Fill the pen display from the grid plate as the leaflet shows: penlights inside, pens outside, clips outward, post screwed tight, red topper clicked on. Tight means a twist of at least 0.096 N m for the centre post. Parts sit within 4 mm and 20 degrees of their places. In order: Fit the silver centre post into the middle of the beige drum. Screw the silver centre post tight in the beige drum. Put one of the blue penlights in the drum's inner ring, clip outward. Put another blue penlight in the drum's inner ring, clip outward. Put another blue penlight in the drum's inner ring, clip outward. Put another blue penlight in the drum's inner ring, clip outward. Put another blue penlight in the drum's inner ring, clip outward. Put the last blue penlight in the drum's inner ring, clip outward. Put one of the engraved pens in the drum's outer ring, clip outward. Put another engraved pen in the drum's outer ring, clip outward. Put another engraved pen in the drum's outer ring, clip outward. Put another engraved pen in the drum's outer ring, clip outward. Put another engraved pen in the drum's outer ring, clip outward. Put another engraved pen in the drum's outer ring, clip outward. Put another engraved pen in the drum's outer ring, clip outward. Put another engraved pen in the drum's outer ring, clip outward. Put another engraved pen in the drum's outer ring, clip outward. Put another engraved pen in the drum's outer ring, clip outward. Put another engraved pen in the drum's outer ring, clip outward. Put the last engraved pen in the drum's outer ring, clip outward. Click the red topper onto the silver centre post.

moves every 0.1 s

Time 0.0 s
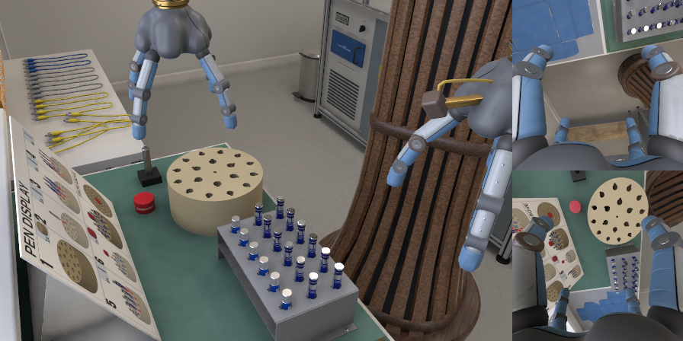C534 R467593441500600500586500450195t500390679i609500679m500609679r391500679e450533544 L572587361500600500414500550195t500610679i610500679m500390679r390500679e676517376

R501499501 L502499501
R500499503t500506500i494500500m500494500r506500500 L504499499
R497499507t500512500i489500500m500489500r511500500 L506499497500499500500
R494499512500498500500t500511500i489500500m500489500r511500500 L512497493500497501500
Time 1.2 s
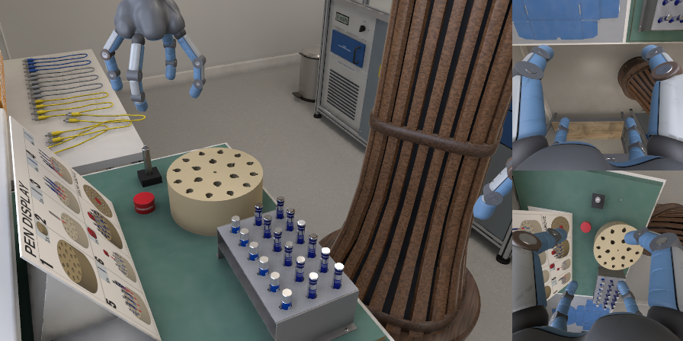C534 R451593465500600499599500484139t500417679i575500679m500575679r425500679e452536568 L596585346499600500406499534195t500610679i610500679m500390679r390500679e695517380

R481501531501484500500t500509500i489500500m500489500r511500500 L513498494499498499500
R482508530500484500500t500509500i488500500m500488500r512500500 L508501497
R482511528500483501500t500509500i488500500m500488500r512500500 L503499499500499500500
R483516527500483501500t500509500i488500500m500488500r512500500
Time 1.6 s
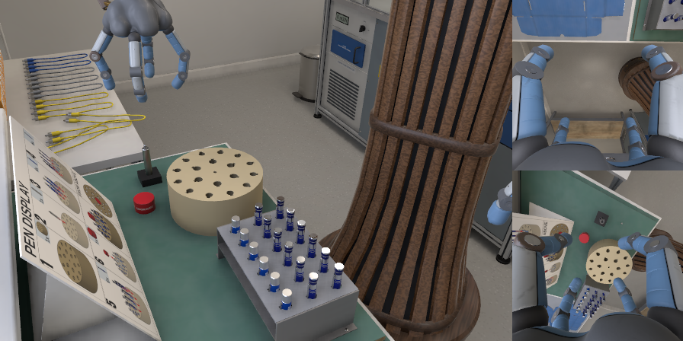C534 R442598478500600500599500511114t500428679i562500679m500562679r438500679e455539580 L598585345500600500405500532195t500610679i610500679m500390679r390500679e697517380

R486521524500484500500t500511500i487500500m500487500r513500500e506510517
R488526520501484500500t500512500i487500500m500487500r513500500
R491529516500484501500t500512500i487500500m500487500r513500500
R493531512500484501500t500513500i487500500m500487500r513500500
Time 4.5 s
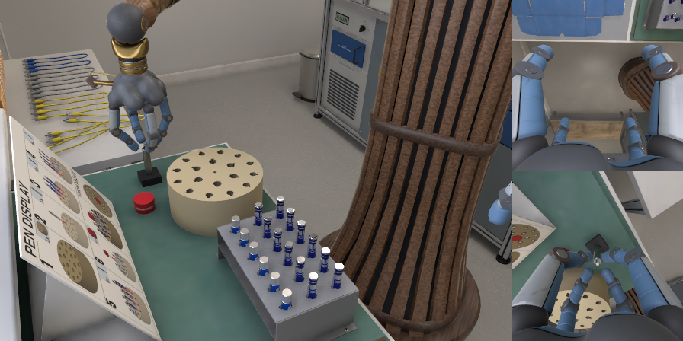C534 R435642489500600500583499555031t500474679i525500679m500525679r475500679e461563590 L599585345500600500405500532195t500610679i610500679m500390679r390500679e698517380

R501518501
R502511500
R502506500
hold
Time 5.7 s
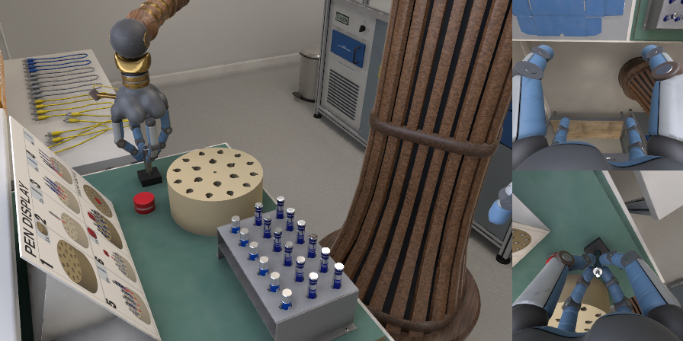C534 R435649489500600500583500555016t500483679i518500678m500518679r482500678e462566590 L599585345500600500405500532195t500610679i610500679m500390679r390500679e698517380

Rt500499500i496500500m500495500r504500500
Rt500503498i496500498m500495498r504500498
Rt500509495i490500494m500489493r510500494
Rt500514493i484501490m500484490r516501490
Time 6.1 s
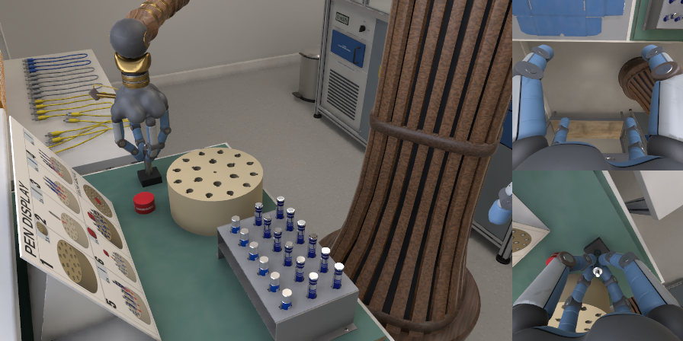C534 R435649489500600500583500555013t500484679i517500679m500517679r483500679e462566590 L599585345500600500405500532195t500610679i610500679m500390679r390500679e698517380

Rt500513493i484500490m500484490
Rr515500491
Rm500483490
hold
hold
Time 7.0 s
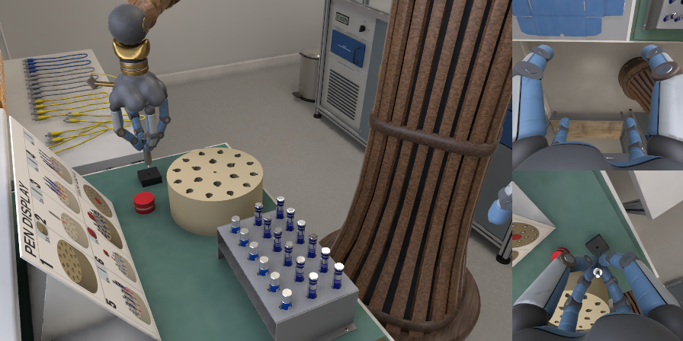C534 R435639489500600500582500558012t500485679i516500678m500516678r484500678e461561591 L599585345500600500405500532195t500610679i610500679m500390679r390500679e698517380

R511447495500484500500e492468494
R519449490500478500500e492470492
R529457485500476500500e492476487
R537466480500476499500e491483480
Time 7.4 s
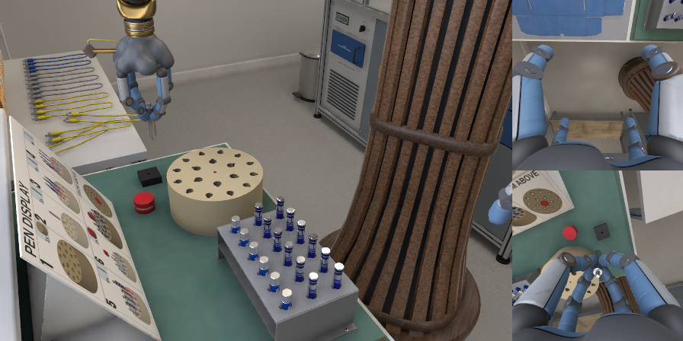C534 R443617485499600499561501579012t500485679i516500678m500516678r484500678e458548589 L599585345500600500405500532195t500610679i610500679m500390679r390500679e698517380

R543479476501476499500e489489473
R547490474501476500500e489494469
R549495473500476500500e490498467
R548500473500476499500i485498491m501483490e491502463
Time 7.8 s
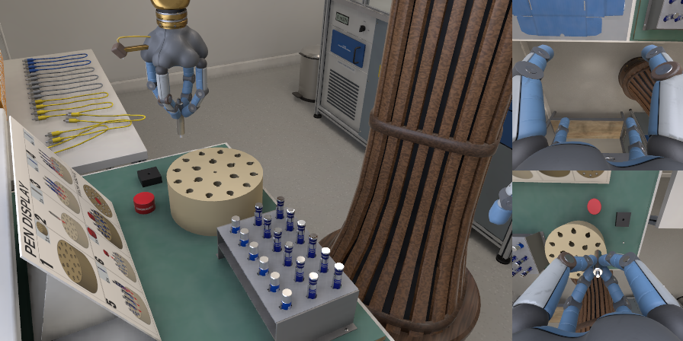C534 R463611473499600500527500596012t500485679i516500678m500516678r484500678e454544577 L599585345500600500405500532195t500610679i610500679m500390679r390500679e698517380

R546508476500479499500e492506464
R540514479500484499500
R525519487500491499500
R510518495499496499500
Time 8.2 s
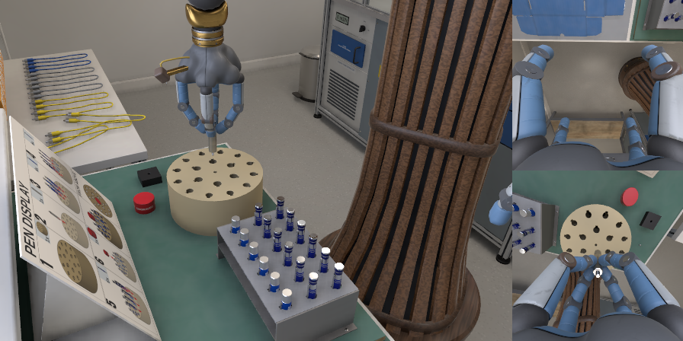C534 R479617464499600501503499600012t500485679i516500678m500516678r484500678e451548564 L599585345500600500405500532195t500610679i610500679m500390679r390500679e698517380

R503511500
hold
L501499501
hold
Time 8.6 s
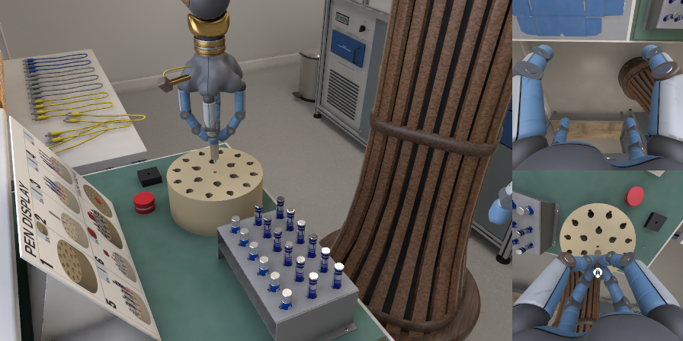C534 R480621463500600500502500600012t500485679i516500678m500516678r484500678e451550564 L599585345500600500405500532195t500610679i610500679m500390679r390500679e698517380

R501499500
R501501500
R501503501
R501504501
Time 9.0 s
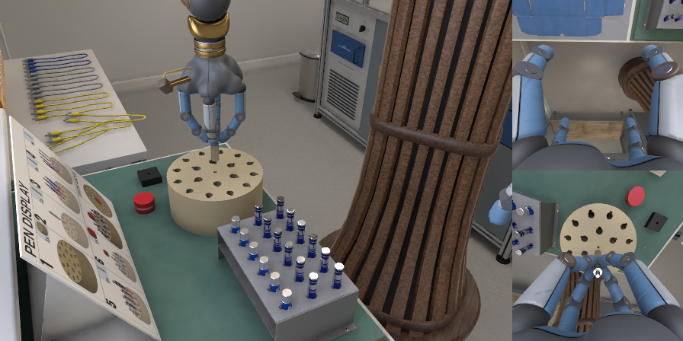C534 R480622463500600500502500600012t500485679i516500678m500516678r484500678e452551564 L599585345500600500405500532195t500610679i610500679m500390679r390500679e698517380

R501504501
R501504501
R501504501
R501505501
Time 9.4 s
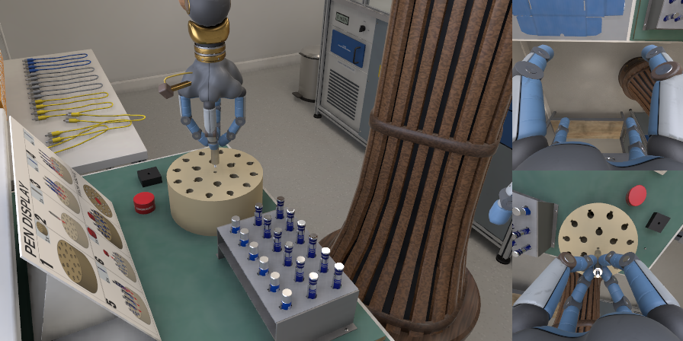C534 R480624463500600500502500600012t500485679i516500678m500516678r484500678e452552564 L599585345500600500405500532195t500610679i610500679m500390679r390500679e698517380

R501505500
R500504500
R501503501
R501503501
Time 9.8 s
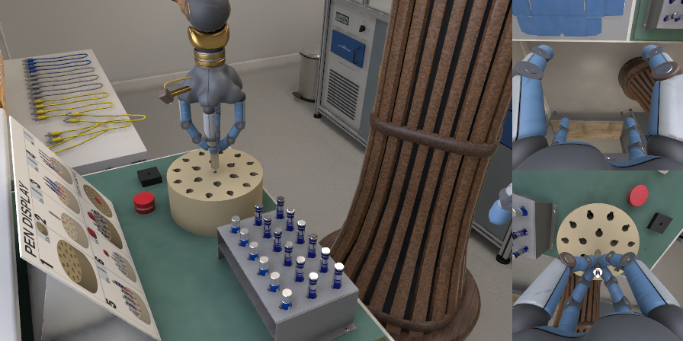C534 R479626463500600500502500600012t500485679i516500678m500516678r484500678e452554564 L599585345500600500405500532195t500610679i610500679m500390679r390500679e698517380

R501504501
R501504501
R501503501
R501503501
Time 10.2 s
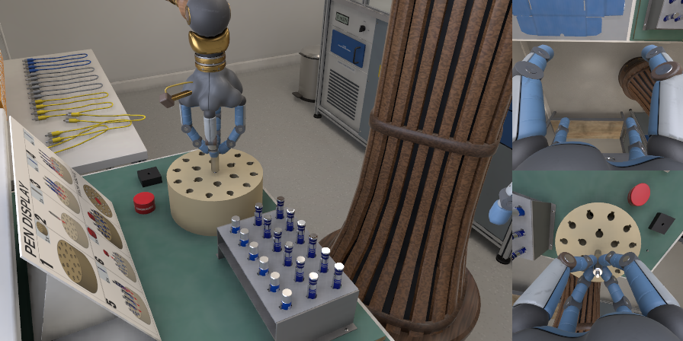C534 R480629463500600500502500600012t500485679i516500678m500516678r484500678e452555564 L599585345500600500405500532195t500610679i610500679m500390679r390500679e698517380

R501503501
R501499501
hold
hold
hold
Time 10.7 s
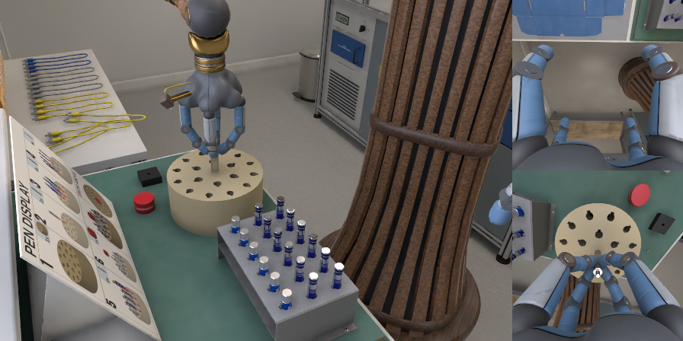C534 R479629463500600500502500600011t500485679i516500678m500516678r484500678e452555564 L599585345500600500405500532195t500610679i610500679m500390679r390500679e698517380

hold
hold
R502499501500521500500t500515491i482498489m501480488r518500489
R502499501500541500500t500522485i471498480m501470479r529500480
R502499501500547500500t500525483i468499477m501466475r532500477
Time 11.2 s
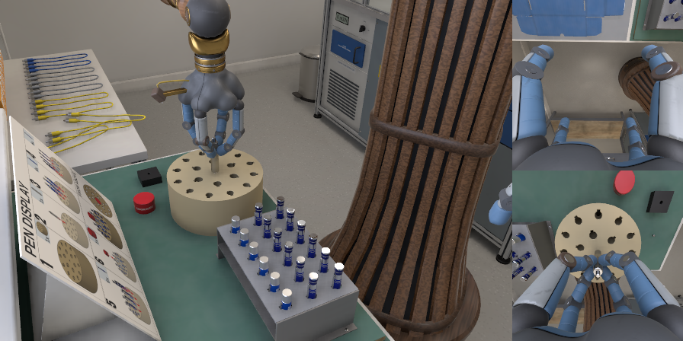C534 R479629463500600500540500591011t500485678i516499678m501516678r485500677e453558565 L599585345500600500405500532195t500610679i610500679m500390679r390500679e698517380

R502499501500548500500
R502499501500549500500i468499477e502511496
R502499501500549500500
R502499501500548500500
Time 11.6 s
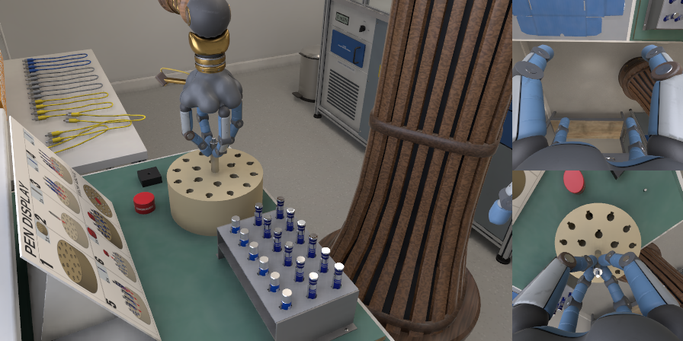C534 R479629463500600499592500539010t500485678i516499677m501515678r485500677e454564565 L599585345500600500405500532195t500610679i610500679m500390679r390500679e698517380

R502499501500548500500
R502499501500548500500
R502499501500548500500e504515495
R502499501500548500500
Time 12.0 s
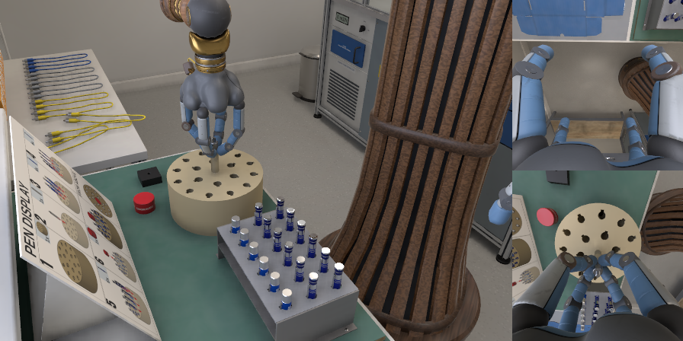C534 R479629463499600500594500467010t500485678i515499677m500516678r485500677e456571565 L599585345500600500405500532195t500610679i610500679m500390679r390500679e698517380

R502499501500548500500
R502499501500548499500e505517495
R502499501500548499500
R502499501500549500500
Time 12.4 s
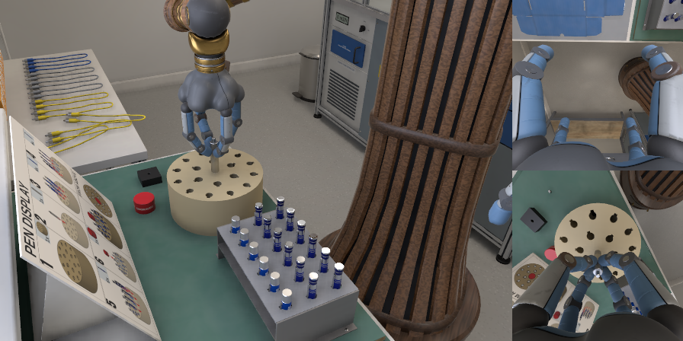C534 R479629463500600500547500412010t500485678i515500677m500516678r485500677e458579564 L599585345500600500405500532195t500610679i610500679m500390679r390500679e698517380

R502499500500549500500
R502499500500548500500e507518493
R502499500500548500500
R502499500500548500500
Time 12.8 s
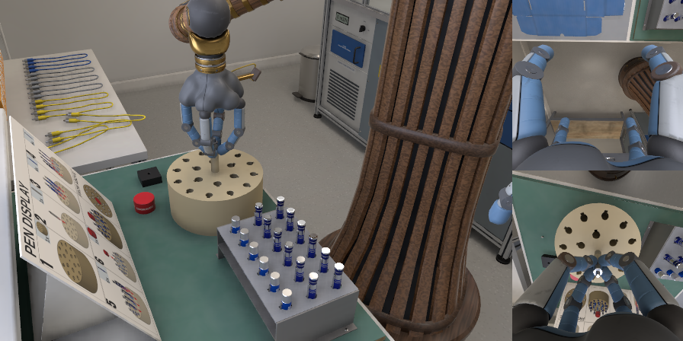C534 R479629463500600500475500403010t500485678i515500677m500516678r485500677e462588562 L599585345500600500405500532195t500610679i610500679m500390679r390500679e698517380

R502499500500548500500e509520493
R502499500500549500500
R502499500500550500500
R501499500500548500500e508515493
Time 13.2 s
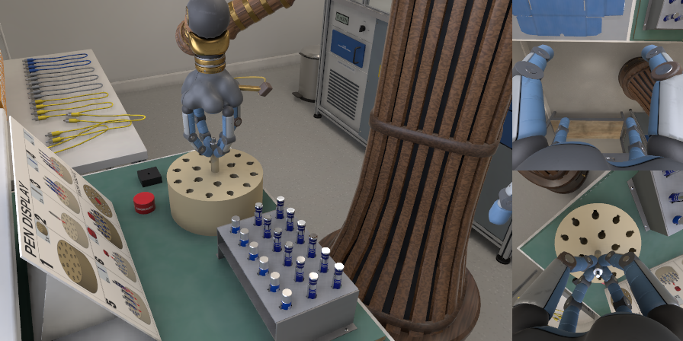C534 R479629463500600500415500447010t500486678i515500677m500516678r485500677e467598559 L599585345500600500405500532195t500610679i610500679m500390679r390500679e698517380

R501499500500546500500e501503497
R501499500500546501500e499500498
R501499501499546501500e500500498
R501499501499546500500e500500499
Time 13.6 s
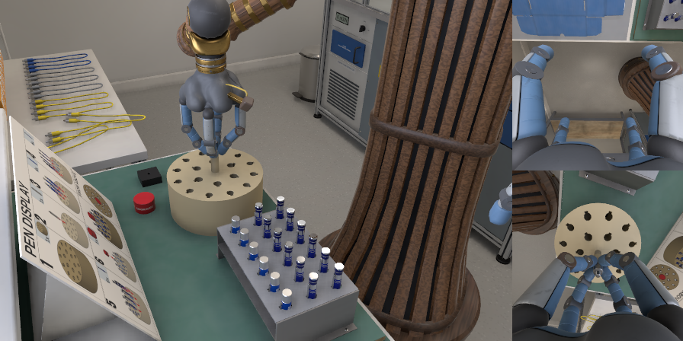C534 R479629463500600500401500516010t500486678i516500677m501516678r485500677e468599559 L599585345500600500405500532195t500610679i610500679m500390679r390500679e698517380

R501499500500546500500e499499498
R501499500500545500500m499467475r531499477e499499497
R501499501500545500500e500500498
R501499501500544500500t500520487i474499482m500472481r526499482e499499499
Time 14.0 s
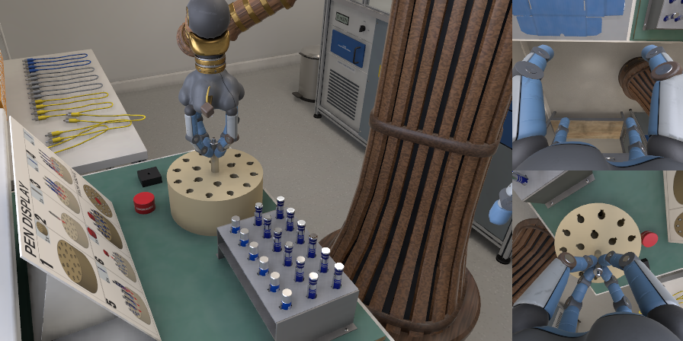C534 R479629463500600500435500576010t500485678i516500677m500516678r485500677e468599559 L599585345500600500405500532195t500610679i610500679m500390679r390500679e698517380

R501499501500530500500t500508495i489500494m500489494r510500494e497496500
R501499501500514500500t500499500i501500500m500501500r499500500e495493500
Rt500499500m500501500r499500500
Rt500499500i501500500m500501500r499500500
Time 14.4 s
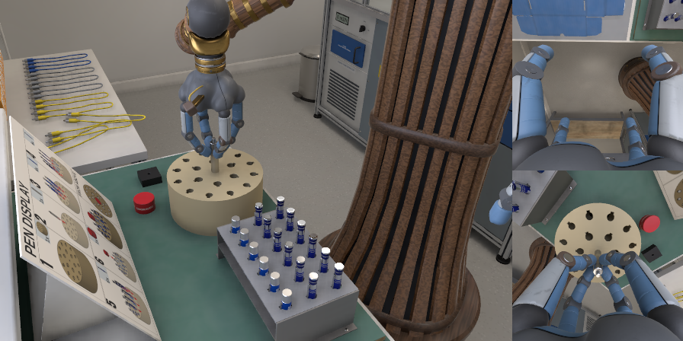C534 R479629463500600500452500588015t500483679i518500678m501518678r483500678e467597559 L599585345500600500405500532195t500610679i610500679m500390679r390500679e698517380

Rt500498499i502500499m500502499r498500499
Rt500496499i503500499m500504499r496500499
Ri504500499
Ri503500500m500502500r498500500
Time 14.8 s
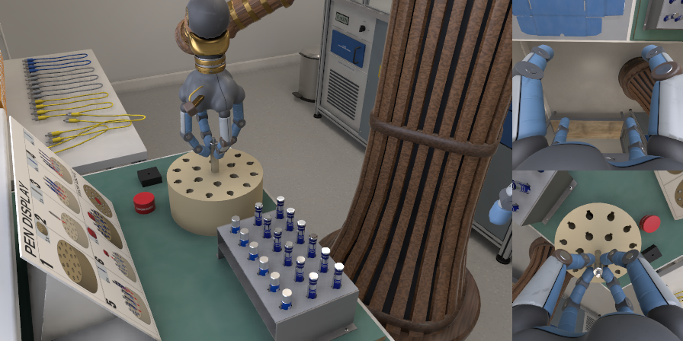C534 R479629463500600500452500588022t500479678i521500677m501521677r480500677e467597559 L599585345500600500405500532195t500610679i610500679m500390679r390500679e698517380

R501499501500490500500t500498501i501500501m500501501r499500501
R501499501500470500500i501500502r499500502e491485504
R500499501499456500500m500501501r498500501
R500499501499452500500t500499500r499500501e489478504
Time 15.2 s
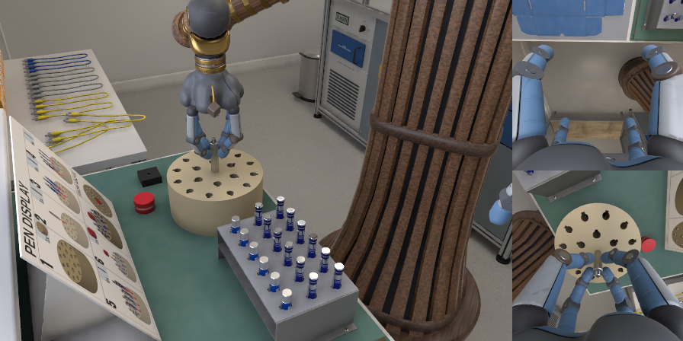C534 R479629463500600500416500554024t500478679i522500679m501522678r478500678e464591561 L599585345500600500405500532195t500610679i610500679m500390679r390500679e698517380

R501499501500452500500
R500499501500452500500
R501499500500452500500e491480502
R500499500500453500500
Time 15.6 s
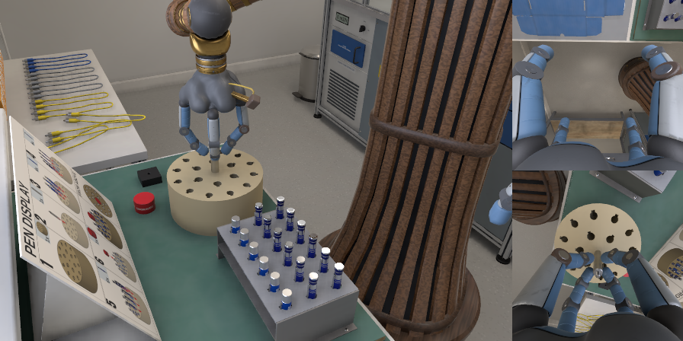C534 R479629463499600500402499482025t500477679i522500679m501522678r478500679e460582563 L599585345500600500405500532195t500610679i610500679m500390679r390500679e698517380

R500499501500453500500e492480501
R501499501500453499500r499500500
R501499501500452499500
R501499501500452500500e494482500
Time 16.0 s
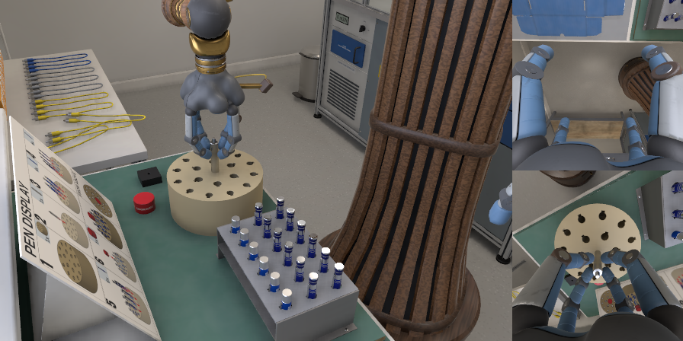C534 R479629463500600500439500421025t500477679i522500679m501522678r477500679e457574564 L599585345500600500405500532195t500610679i610500679m500390679r390500679e698517380

R500499501500453500500
R501499501500453500500
R501499501500453500500e495484498
R501499500500452500500
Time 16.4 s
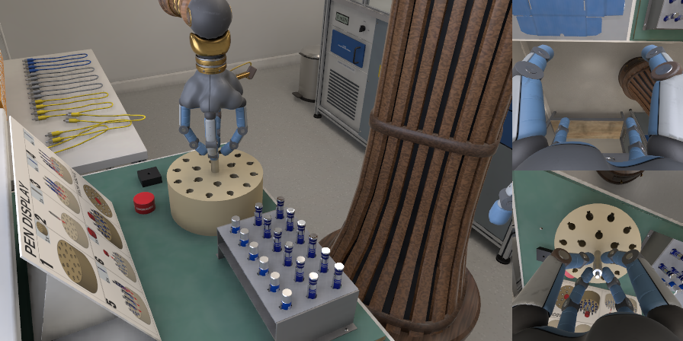C534 R479629463499600500508500400025t500477679i522500679m501522678r477500679e454566564 L599585345500600500405500532195t500610679i610500679m500390679r390500679e698517380

R501499500500452499500
R501499501500453499500e497487497
R501499501500453500500
R500499501499452500500
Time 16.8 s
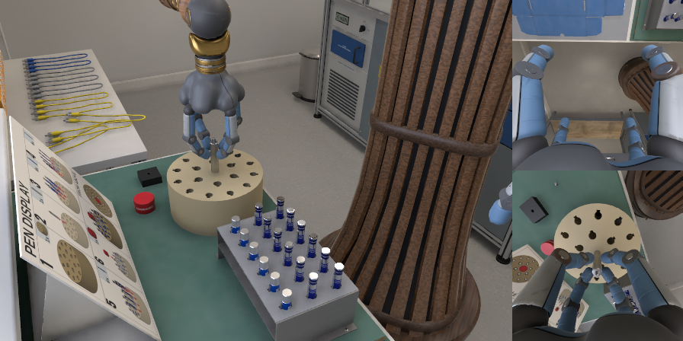C534 R479629463500600500574500432025t500477679i522500679m501522678r477500679e453560564 L599585345500600500405500532195t500610679i610500679m500390679r390500679e698517380

R501499501499452500500e497485498
R501499501500453500500
R501499501500453500500
R500499500500452500500
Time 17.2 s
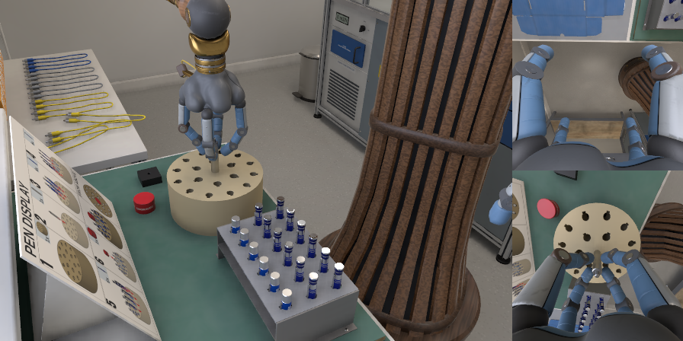C534 R479629463500600500600500500025t500477679i522500679m501522678r477500679e452554564 L599585345500600500405500532195t500610679i610500679m500390679r390500679e698517380

R501498500500453500500e498489495
R501499501500454500500
R501499502499454500500e499489496
R501499501499454500500
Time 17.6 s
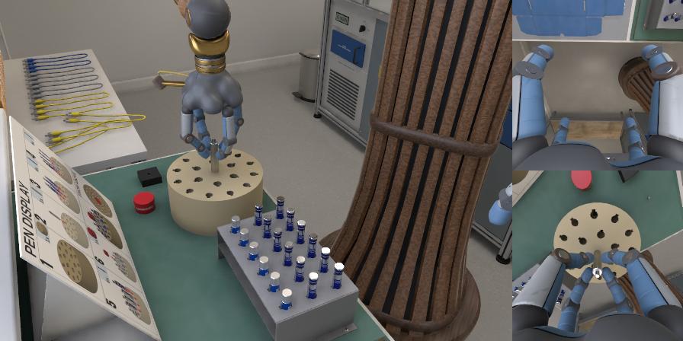C534 R479629463500600500575500566025t500477679i522500679m501522678r477500679e451549564 L599585345500600500405500532195t500610679i610500679m500390679r390500679e698517380

R501499501500455500500i499500500r501500500
R501499501500467500500t500504500i495500500m499496500r505500500
R501499500499484500500
R501499501499495500500t500504500i494500500m500496500r505500500
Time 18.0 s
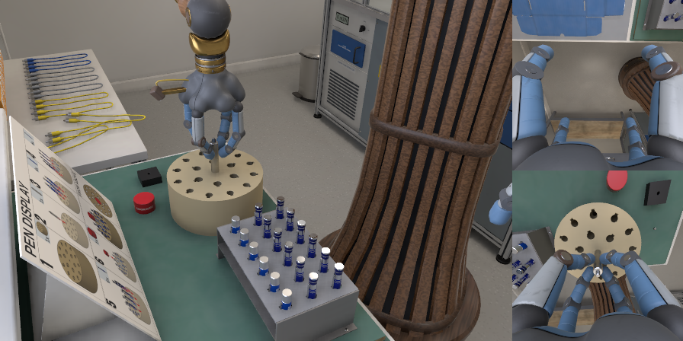C534 R479629463500600500542500591019t500481679i519500679m500519679r481500679e451547563 L599585345500600500405500532195t500610679i610500679m500390679r390500679e698517380

Rt500504500i494500499m500495500r506500499
Rt500504500i499500499r505500500
R501500500t500499500m500495500r505500500
Rt500503498i494501497m500496498r504500498
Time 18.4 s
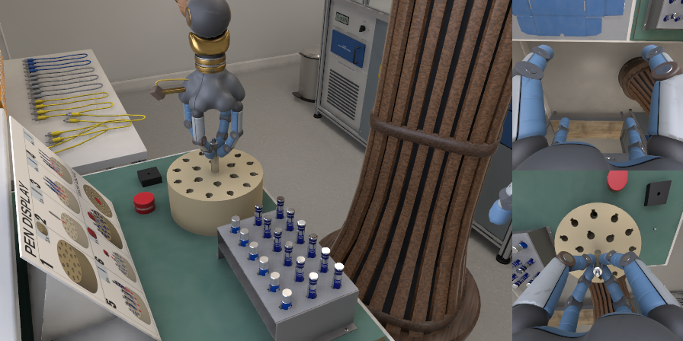C534 R479629463500600500542500591015t500482679i518500679m500517680r484500680e451547564 L599585345500600500405500532195t500610679i610500679m500390679r390500679e698517380

R501500501500514500500t500512493i479500489m500483489r517500489e500500494
R500499501500533500500t500519489i470500482m500474482r526500482
R500499501500544500500t500519489i470501481m500473482r527500481
R501498501500546500500t500521487i468500478m500470479r530500478
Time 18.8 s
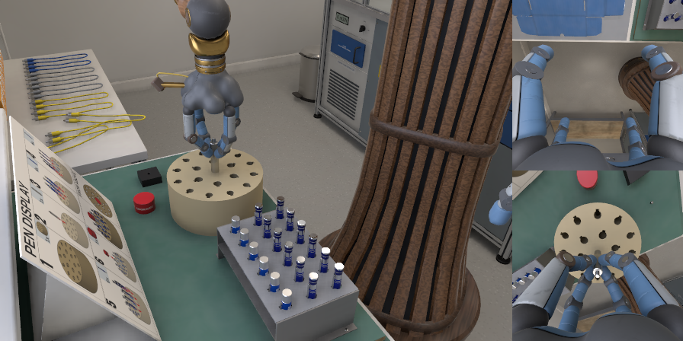C534 R479629463500600500582500558011t500484678i516500679m500515678r485500678e451549564 L599585345500600500405500532195t500610679i610500679m500390679r390500679e698517380

R501498501500545500500t500523485i465500475m500467476r533499475e501508495
R501498501500546500500i464500474m500466475r535499474
R501498501500546500500
R501498501500546500500
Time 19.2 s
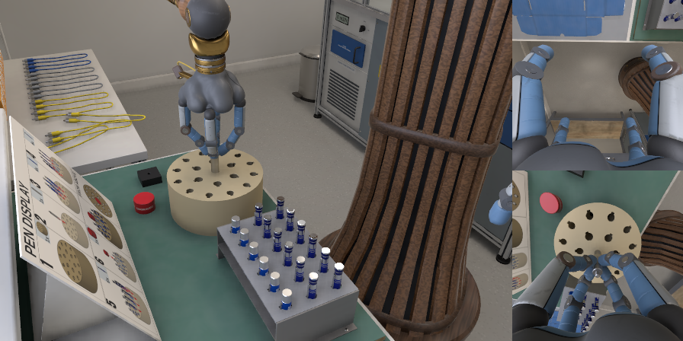C534 R479629463500600500600500491010t500485678i515500678m500515678r485500678e452554564 L599585345500600500405500532195t500610679i610500679m500390679r390500679e698517380

R501498501500547500500e501509497
R501498501500548500500
R501498501500548500500
R501498501500547500500
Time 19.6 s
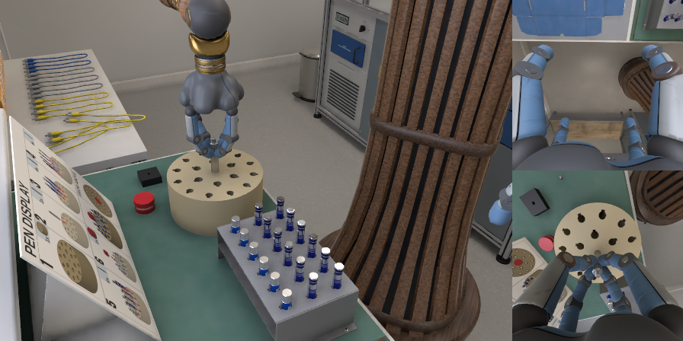C534 R479629463500600500567500426010t500485678i515500678m500515678r485500678e453560565 L599585345500600500405500532195t500610679i610500679m500390679r390500679e698517380

R501498501500547500500e502512496
R501498501500548500500
R502498501500548500500
R502498501500548500500e503513496
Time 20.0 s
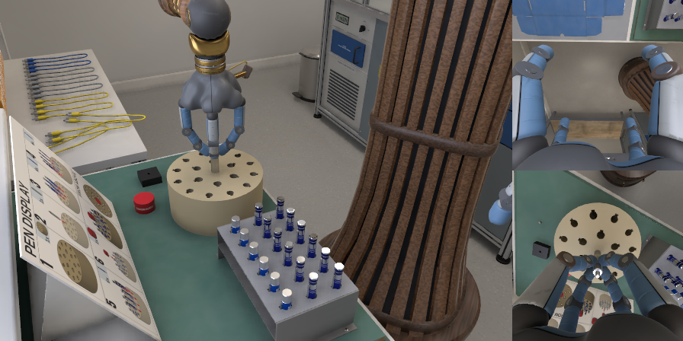C534 R479629463500600500499500400010t500485678i515500678m500515678r485500678e454566565 L599585345500600500405500532195t500610679i610500679m500390679r390500679e698517380

R502498501500547500500
R502498501500547500500
R502498501500548500500e504516496
R502498501500548500500
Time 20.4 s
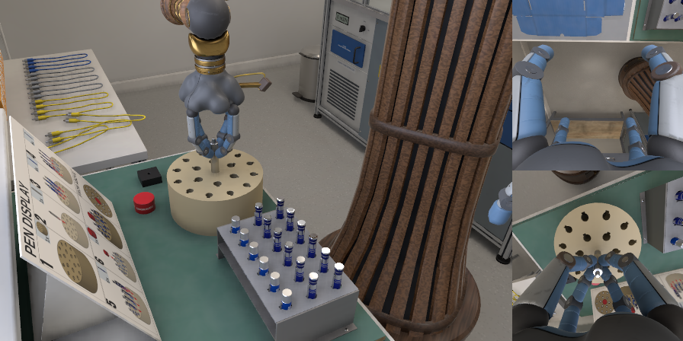C534 R479630463500600500432500427010t500485678i515500679m500515678r485500678e456573564 L599585345500600500405500532195t500610679i610500679m500390679r390500679e698517380

R502498501500547500500
R502498501500547500500e505516495
R502498501500548500500
R502498501500548500500
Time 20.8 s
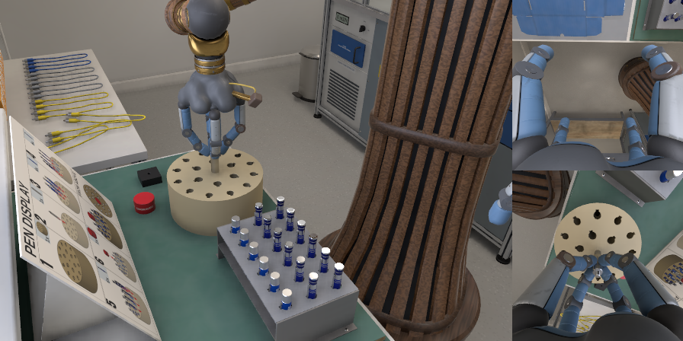C534 R479630463500600500400500492010t500485678i515500679m500515678r485501678e459581564 L599585345500600500405500532195t500610679i610500679m500390679r390500679e698517380

R502498500500547500500e507517494
R502498500500547501500
R502498500500548501500
R501498500500549500500e509520492
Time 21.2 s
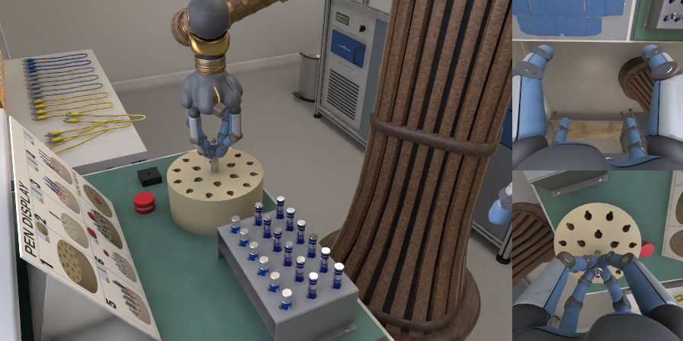C534 R479630463500600500421500562010t500485678i515500679m500515678r485500678e463590562 L599585345500600500405500532195t500610679i610500679m500390679r390500679e698517380

R501498500500547500500t500519488i471500480m501472480r529499479
R501498500500532500500t500507496i488500494m500488494r512500494e504509494
R501498500500515501500t500499500i501500500m500501500r499500500e497495497
Rt500499500i501500500m500501500r499500500
